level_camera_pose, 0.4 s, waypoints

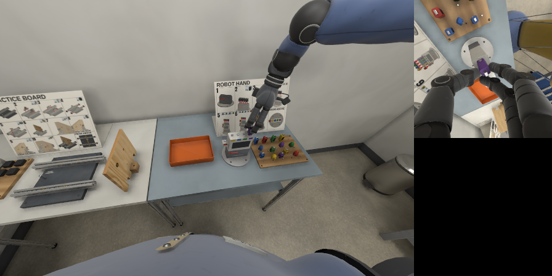R 185 414 431, -24 96 -17, -28 -23 -93, 5, tips 0 -16 176, 15 20 179, -15 3 175. Base. Camera 613, 0 75 66, 100 0 0
R546603358476596483472477407005t500500500i500500500m500500500 B500500500

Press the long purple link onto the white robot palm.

R546603358476596483472477407025t500492500i500507499m500518502
